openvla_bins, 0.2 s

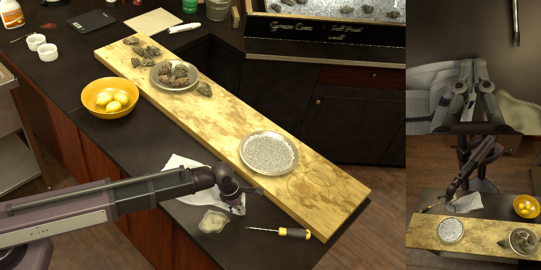R 134 257 1303, 39 71 59, -23 70 -68, 0. Camera 1093, 6 -69 -72

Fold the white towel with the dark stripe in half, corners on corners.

127 119 120 121 147 110 92
